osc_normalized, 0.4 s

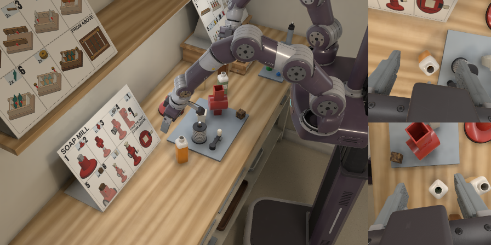R 437 -290 246, 8 49 -87, 99 -17 0, 74. L 583 156 227, 27 -16 -95, -30 -95 7, 88. Base. Camera 288 1228 1307, 16 -70 -70, -98 -22 -1

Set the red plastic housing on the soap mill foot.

[-0.001, -0.002, 0.000, 0.000, 0.000, 0.000, -0.57, -0.001, -0.003, 0.000, 0.000, 0.000, 0.000, -0.87, -0.241, -0.404, 0.378]
